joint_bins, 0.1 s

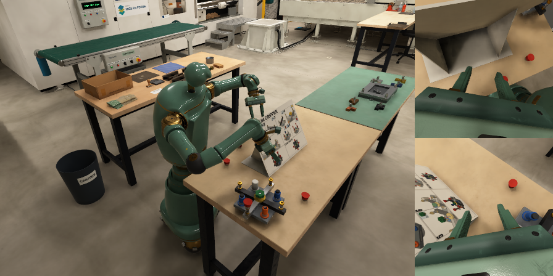R joints 94 47 -64 100 -132 94 -8, 612 -202 188, 49 29 -83, 50 -86 0, 60. L joints 99 58 -67 129 -114 88 -8, 455 140 196, 32 -47 -82, -82 -57 0, 52. Torso joints 257. Base. Camera 710 -1238 953, -33 77 -55, 93 36 -5

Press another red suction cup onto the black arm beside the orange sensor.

125 123 126 114 123 122 131 138 127 136 130 129 129 128 127 122 128 128 128 128
